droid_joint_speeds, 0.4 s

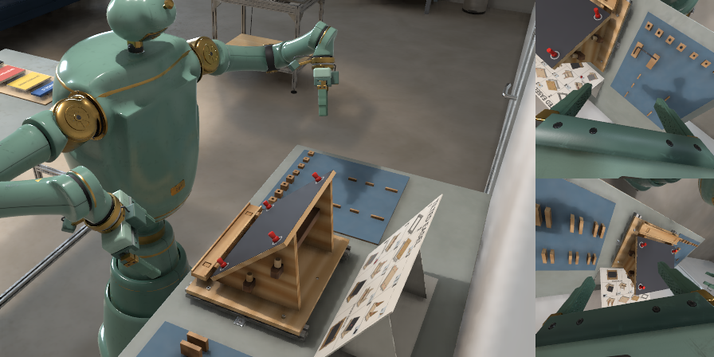R joints 43 90 -24 110 -90 96 -47, 393 -373 314, 20 52 -83, -67 69 27, 110. L joints 29 70 1 118 134 -118 -83, 407 357 290, 28 -37 -88, -33 83 -45, 110. Torso joints 389. Base. Camera 995 -966 1037, -41 71 -56, 86 52 2

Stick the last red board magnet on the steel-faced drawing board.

done
